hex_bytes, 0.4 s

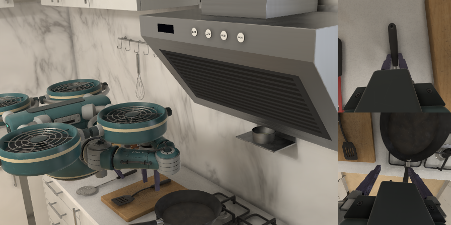R -114 776 1403, 0 100 0, 58 0 -82, 80. L -308 975 1864, 36 90 26, 58 0 -81, 20. Camera 1000, -2 32 95, 100 5 0

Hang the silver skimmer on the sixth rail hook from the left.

8008008008008008000008DD8036C6800800800FFF
